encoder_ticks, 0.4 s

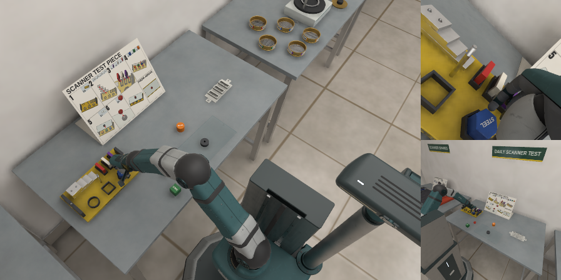R joints 90 39 100 4 0, 77 -616 44, 0 0 -100, 1 -100 0, 33, tips 15 14 124, 15 80 125, 7 43 74. Torso joints 572. Base. Camera 375 16 1301, -44 -30 -85, -61 79 5
3070,2491,3188,2093,2046,33,15,14,124,15,80,125,7,43,74,572,0,0,2048

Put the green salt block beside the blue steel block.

3070,2483,3188,2100,2045,33,15,13,124,15,80,125,7,44,73,572,0,0,2048
